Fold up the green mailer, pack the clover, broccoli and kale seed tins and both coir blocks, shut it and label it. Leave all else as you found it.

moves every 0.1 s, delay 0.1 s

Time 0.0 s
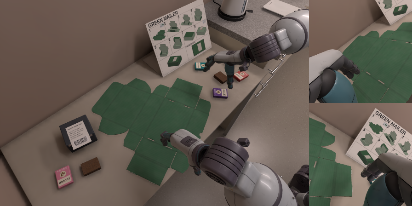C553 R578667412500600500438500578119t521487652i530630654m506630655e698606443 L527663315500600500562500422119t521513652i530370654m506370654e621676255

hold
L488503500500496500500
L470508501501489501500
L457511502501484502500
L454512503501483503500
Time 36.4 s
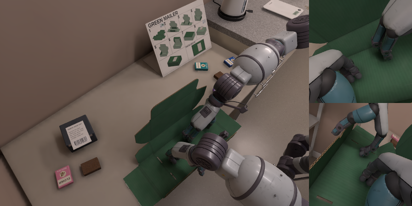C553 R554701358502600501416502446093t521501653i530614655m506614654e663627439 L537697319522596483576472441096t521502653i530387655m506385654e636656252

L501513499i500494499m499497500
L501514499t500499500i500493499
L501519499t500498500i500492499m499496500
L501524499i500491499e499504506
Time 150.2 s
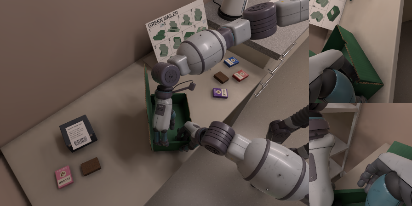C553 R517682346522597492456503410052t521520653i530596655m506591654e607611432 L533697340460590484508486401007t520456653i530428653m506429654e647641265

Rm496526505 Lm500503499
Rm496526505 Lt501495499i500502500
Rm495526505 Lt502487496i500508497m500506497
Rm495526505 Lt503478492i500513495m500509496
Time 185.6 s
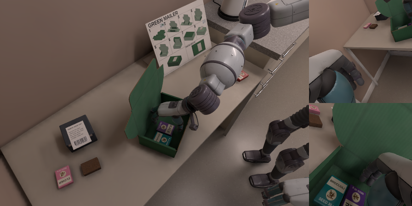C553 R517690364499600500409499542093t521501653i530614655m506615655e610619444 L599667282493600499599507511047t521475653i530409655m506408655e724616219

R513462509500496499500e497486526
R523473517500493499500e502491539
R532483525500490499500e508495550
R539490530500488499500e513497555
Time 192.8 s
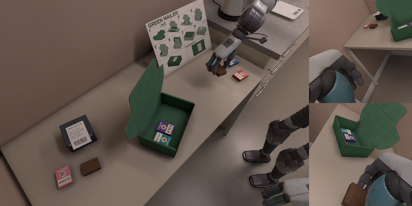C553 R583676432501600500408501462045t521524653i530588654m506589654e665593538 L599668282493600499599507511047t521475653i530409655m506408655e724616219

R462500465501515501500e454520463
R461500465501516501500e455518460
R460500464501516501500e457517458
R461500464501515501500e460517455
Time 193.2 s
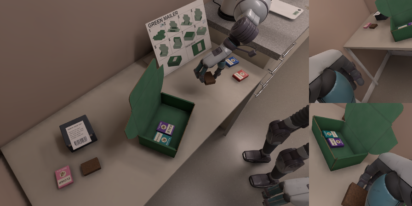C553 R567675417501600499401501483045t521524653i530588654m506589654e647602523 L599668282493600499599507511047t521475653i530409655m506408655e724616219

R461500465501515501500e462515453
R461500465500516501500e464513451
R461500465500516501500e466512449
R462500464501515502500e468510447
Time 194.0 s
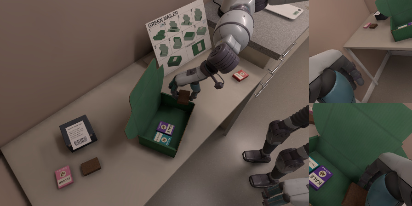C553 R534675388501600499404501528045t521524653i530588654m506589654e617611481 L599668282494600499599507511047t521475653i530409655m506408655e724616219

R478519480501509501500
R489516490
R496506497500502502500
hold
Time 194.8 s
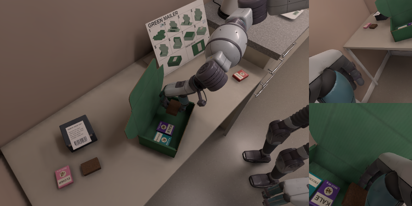C553 R524681379500600500409500541045t521524653i530588654m506589655e612614465 L599668283493600499599507511047t521475653i530409655m506408655e724616219

R499501500
hold
hold
R499519501500499500500
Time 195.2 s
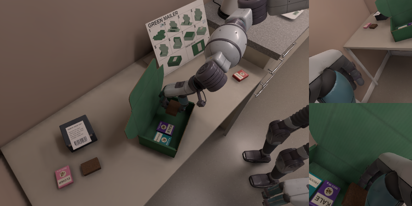C553 R524681379500600500409500541045t521524653i530588654m506589655e612614464 L599668282493600499599507511047t521475653i530409655m506408655e724616219

R497537502
R498543502e506516493
R498532501e504510494
R499525501e504508495
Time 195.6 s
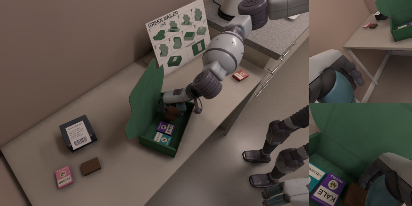C553 R523694380500600500409500541045t521524653i530588654m506589654e614619462 L599668282493600499599507511047t521475653i530409655m506408655e724616219

R502523501
R501513500
hold
hold
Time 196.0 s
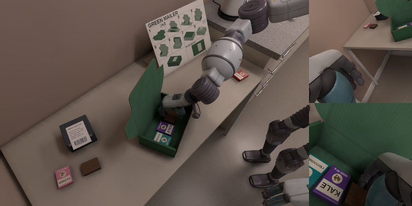C553 R523701380500600500409500541045t521524653i530588654m506589655e615622460 L599668282493600499599507511047t521475653i530409655m506408655e724616219

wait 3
Rt502519497i499487498
R501500500
hold
hold
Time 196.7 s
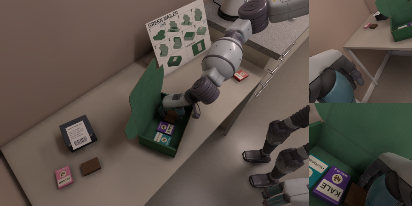C553 R523701380500600500409500541045t522523653i530588655m506589654e615623460 L599668282493600499599507511047t521475653i530409655m506408655e724616219

hold
Rt501510499i500494499m500497499
Rt500501500i500499500m500499500
Rt500499500i500501500m500501500
Rm500501500
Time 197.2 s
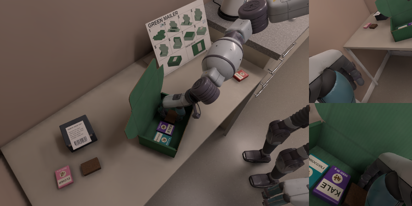C553 R523701380500600500409500541047t522522654i530589655m506589655e615623460 L599668282493600499599507511047t521475653i530409655m506408655e724616219

Rt500500499i500501500m500501500
Rt500499500i500501500m500502500
Rt500496500i500506500m500505500
Rt500492500i500512499m500509500
Rt500492500i500512499m500510500
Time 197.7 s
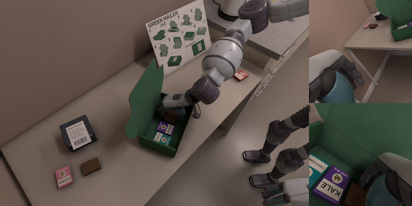C553 R523701380500600500409500541052t522520653i530591655m506592655e615623460 L599668282493600499599507511047t521475653i530409655m506408655e724616219

Rt500496500i500507500
Rt499500500i500502500
Rt500501500i500499500
Rt500501500i500499500
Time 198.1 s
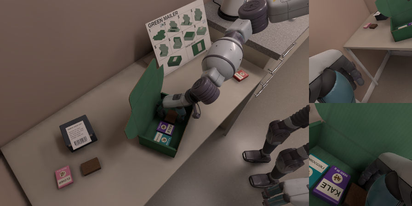C553 R523701380500600500409500541067t521514653i530602655m505602655e615623460 L599668282493600499599507511047t521475653i530409655m506408655e724616219

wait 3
R500491500
R500475500
R499463501e494483509
R500460501e493481509
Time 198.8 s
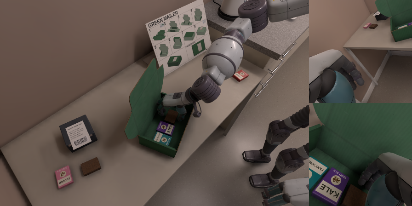C553 R523697380500600500409500541067t521514653i530602655m505602655e615621462 L599668282493600499599507511047t521475653i530409655m506408655e724616219

R501461500e493483508
R500461499e494484506
R499469500e495486504
R499483500
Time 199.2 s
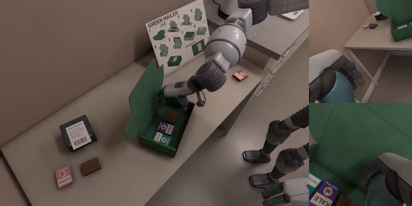C553 R523680380499600500409500541067t521514653i530602655m505602655e612614465 L599668282493600499599507511047t521475653i530409655m506408655e724616219

hold
hold
hold
hold
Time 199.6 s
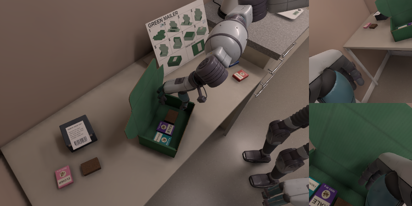C553 R523676380500600500409500541067t521514653i530602655m505602655e612612466 L599668282493600499599507511047t521475653i530409655m506408655e724616219

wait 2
Le501504502
L499499499500500501500e503510506
L498498499e504515508
L497497499499500501500e503518510
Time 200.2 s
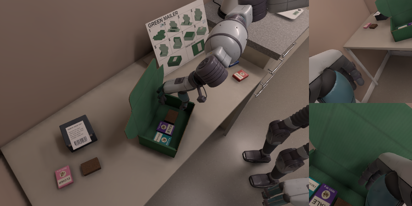C553 R523676380500600500409500541067t521514653i530602655m505602655e612612466 L599668282493600499599507511047t521475653i530409655m506408655e725618220

L497498499499500501500e503522512
L497497498499499501500e505526515
L498498498499499501500e505530519
L496495498e505532521
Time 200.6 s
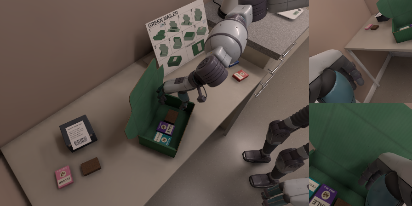C553 R523676380500600500409500541067t521514653i530602655m505602655e612612466 L598667282492600498599508511047t521475653i530409655m506408655e727627225

L497498499499500501500e504534524
L498499498499499501500e504535527
Le503536530
L499498499e501536532
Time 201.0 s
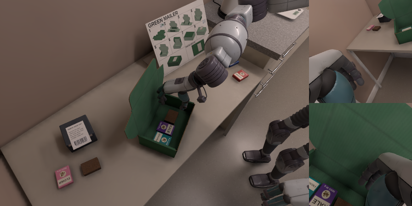C553 R523676380500600500409500541067t521514653i530602655m505602655e612612466 L597665281490599497599510512047t521475653i530409655m506408655e729641235

L500500499499500500500e500535534
L500500500e499533535
L501501501500500499500e497531536
L503503502e496529536
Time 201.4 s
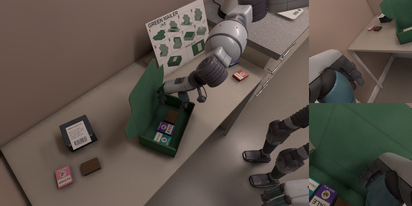C553 R523676380500600500409500541067t521514653i530602655m505602655e612612466 L597665280489599497599511512047t521475653i530409655m506408655e729655249

L502503502500500499500e496526534
L502504503500500499500e495523533
L502502502501500499500e494520531
L503503503501501498500e495516528
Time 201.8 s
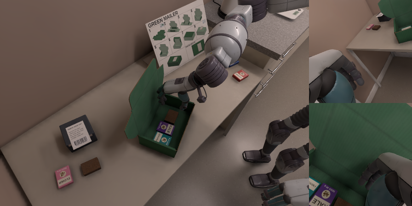C553 R523676380500600500409500541067t521514653i530602655m505602655e612612466 L598666281491600497599510512047t521475653i530409655m506408655e728667264

L503504503e495513524
L501502503e496510519
L502503503501500499500e497508515
L501501502e497506510
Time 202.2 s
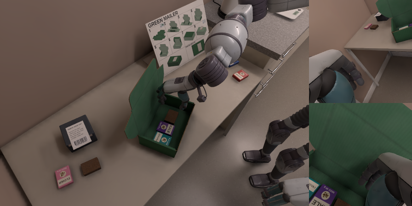C553 R523676380500600500409500541067t521514653i530602655m505602655e612612466 L599668282492600499599508511047t521475653i530409655m506408655e726673274

Le498503506
hold
hold
hold
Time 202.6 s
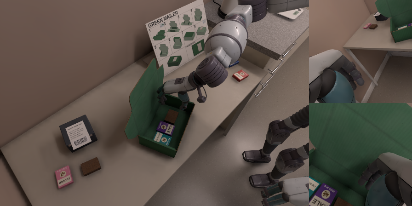C553 R523676380500600500409500541067t521514653i530602655m505602655e612612466 L599668282493600500599507511047t521475653i530409655m506408655e726674277

R516498514500496500500
R532494528500491501500
R540492537500490501500e522496558
R541492537500490501500e524493556
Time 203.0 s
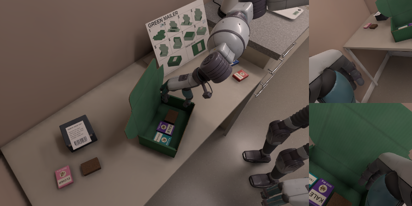C553 R529675385499600500406499535067t521514653i530602655m505602655e615612475 L599668282493600500599507511047t521475653i530409655m506408655e726674277

R539492536500490500500e526492554
R539493534500489500500e529492552
R539493534500489500500e530490550
R540492535500490500500e533488549
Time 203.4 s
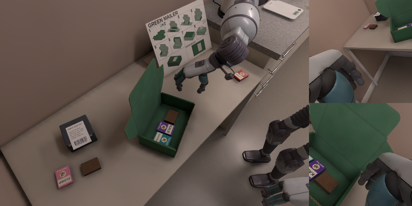C553 R546672400497600500402497521067t521514653i530602655m505602655e626609498 L599668282493600500599507511047t521475653i530409655m506408655e726674277

R541493536500490500500e535487547
R540492535500490500500e538485546
R539493535500490500500e541483544
R539492535500490500500e543481542
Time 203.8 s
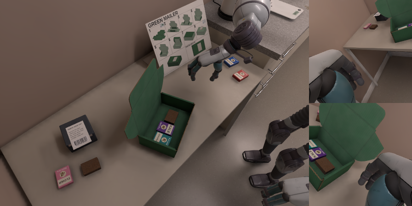C553 R563668414495600500400495506067t521514653i530602655m505602655e641604517 L599668283493600500599507511047t521475653i530409655m506408655e726674277

R540492535500490500500
R540493535500489500500
R539492536500489500500
R537493533500491500500
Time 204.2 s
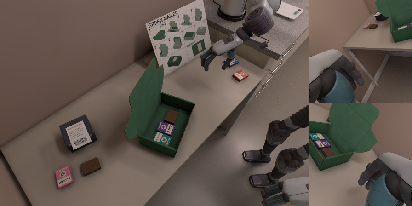C553 R579665429493600500401493491067t521514653i530602655m505602655e660596534 L599668282493600500599507511047t521475653i530409655m506408655e726674277

R524496521500494499500
R509498507
R500500500
hold
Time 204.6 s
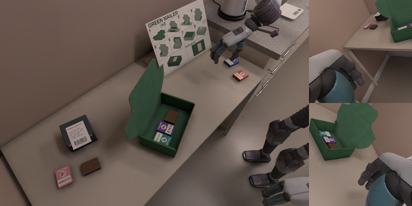C553 R590663438493600499402493482067t521514653i530602655m505602655e674590543 L600668283493600499599507511047t521475653i530409655m506408655e726674277

hold
hold
hold
R501500501
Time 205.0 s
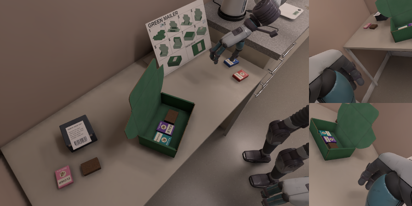C553 R589663438494600499402494482067t521514653i530602655m505602655e674590543 L599668282493600499599507511047t521475653i530409655m506408655e726674277

hold
R500500500
hold
hold
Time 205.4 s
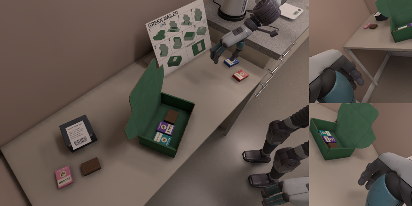C553 R589663438494600499402494482067t521514653i530602655m505602655e674590543 L599668282493600499599507511047t521475653i530409655m506408655e726674277

B501501497
B505503488
B511505474
B517508460
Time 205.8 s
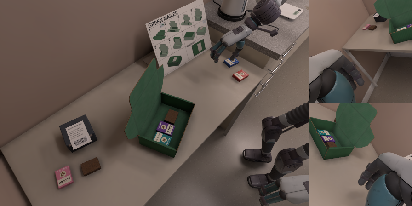C553 R590663440494600500401494484067t521514653i530602655m505602655e676590543 L596667285493600500599507509047t521475653i530409655m506408655e724674277

B522510448
B527512439
B530513431
B532514426
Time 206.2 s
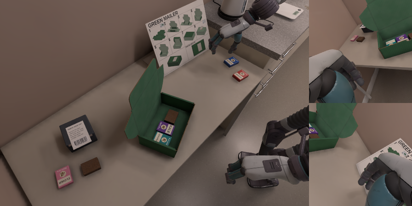C553 R591663456494600501400494500067t521514653i530602655m505602655e690590544 L572668301493600501599507493047t521475653i530409655m506408655e700674274

B533515422
B534515422
B533514425
B530513430
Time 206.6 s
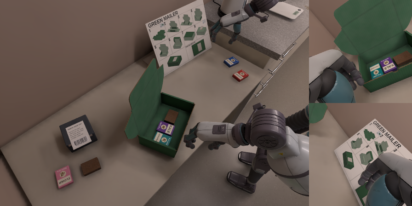C553 R596663478494600502403494523067t521514653i530602655m505602655e713590542 L544668331493600502595507471047t521475653i530409655m506408655e662674276

B527512437
R501500500500500501500 B523510447
B517508459
B512506471
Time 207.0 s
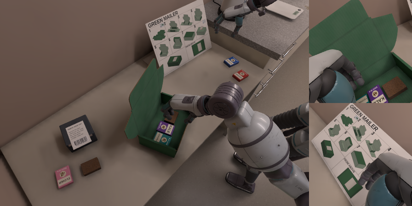C553 R604663494494600503408493539067t521514653i530602655m505602655e732590536 L527668359494600503589507455047t521475653i530409655m506408655e632674284

R502499500 B506503485
hold
hold
hold
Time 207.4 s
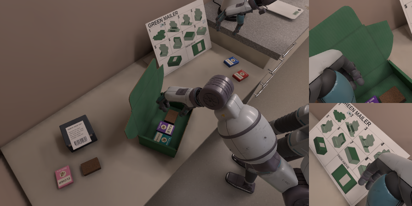C553 R606663498494600503410493543067t521514653i530602655m505602655e737590533 L524668365494600503587507451047t521475653i530409655m506408655e623674288

hold
hold
L489502481501495499500t500502501i500498500m500499500
L480503462502490499500t500505501i500495500m500495500
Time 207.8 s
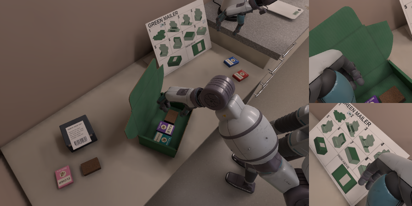C553 R606663497494600503410493543067t521514653i530602655m505602655e737590533 L524668365494600504587507452047t521475653i530409655m506408655e624674288

L476504452503488499500t500508501i500492500m500492500
L476504452503489499500t500510500i500490500m500490500
L476504452502488499500t500511500i500489500m500489500
L476504454502488500500t500512500i500489500m500489500
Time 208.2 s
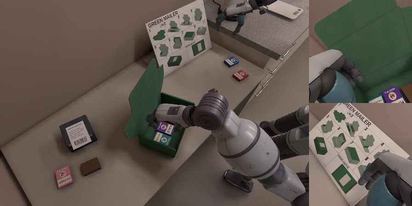C553 R607663497494600503410493543067t521514653i530602655m505602655e737590533 L514669345495600507594507467066t521485654i530399655m505399655e626673284

L476504454502488500500t500512500i500489500m500489500e501500499
L475504454502488499500t500512500i500489500m500489500
L473503457502488499500t500509499i499491499m500491499
L469502462502488500500
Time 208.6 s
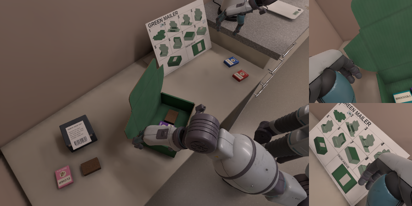C553 R607663497494600503410493543067t521514653i530602655m505602655e737590533 L503671326495599510599506484095t521500654i530384655m505385655e626672283

L464503469501488500500m500497500
L459502477501488499500t500501500i500499500
L453500484502488499500
L450500489502488500500
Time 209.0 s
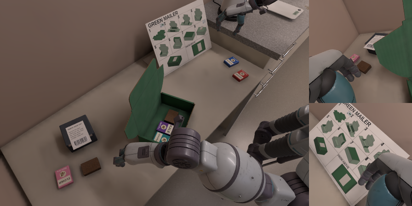C553 R607663497494600503410493543067t521514653i530602655m505602655e737590533 L488672314495599513600505501102t521503653i529381654m505380655e617671284

L449499491501488500500
L449499494501488500500
L448499499501488500500
L449501505502488501500
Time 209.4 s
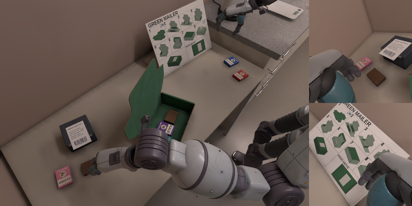C553 R606663497494600503410493543067t521514653i530602655m505602655e737590533 L466672310495599516598502519102t521503653i530381654m505380655e600668290

L450501511502488501500
L451502515501488500500
L452503517501489500500
L457508517501490501500
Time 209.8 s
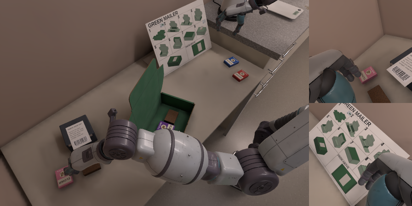C553 R606663497494600503410493543067t521514653i530602655m505602655e737590533 L445673315493598519594500535102t521503653i530381654m505380655e582662301

L471522512500493501500
L485533507
L495526502
L499509501500499502500
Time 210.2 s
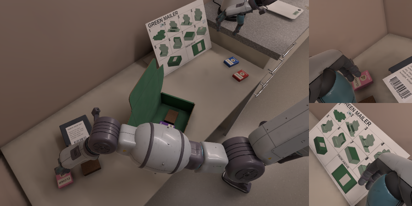C553 R606663498494600503410493543067t521514653i530602655m505602655e737590533 L435683319493598519590499543102t521503653i530381654m505380655e574659310

hold
hold
L500501501
hold
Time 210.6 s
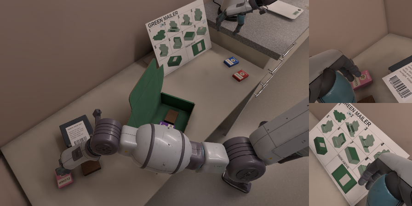C553 R607663498494600503410493543067t521514653i530602655m505602655e737590533 L435684319491598519590500544102t521503653i530381654m505380655e575660310

L502509500
L506523501500499500500
L507533502
L505531501500499500500
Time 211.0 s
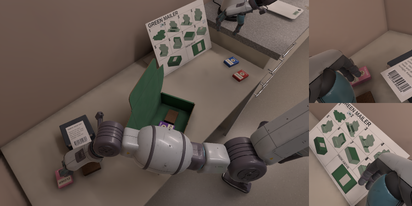C553 R607663497494600503410493543067t521514653i530602655m505602655e737590533 L436690319491598519590500544102t521503653i530381654m505380655e576661311

L502526500
L501524500
L500518500
L500509500
